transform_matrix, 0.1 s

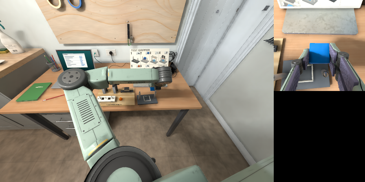R 666 -289 112, 58 -18 -79, -29 -96 0, 39. Base. Camera 233 -24 553, 67 -21 -71, -30 -95 0
matrix: 0.758 -0.288 0.585 0.666 -0.227 -0.958 -0.177 -0.289 0.611 0.001 -0.792 0.112; gripper: 0.039
base: 0.000 0.000 0.000

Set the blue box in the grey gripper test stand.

matrix: 0.762 -0.283 0.583 0.661 -0.227 -0.959 -0.170 -0.287 0.607 -0.003 -0.795 0.113; gripper: 0.034
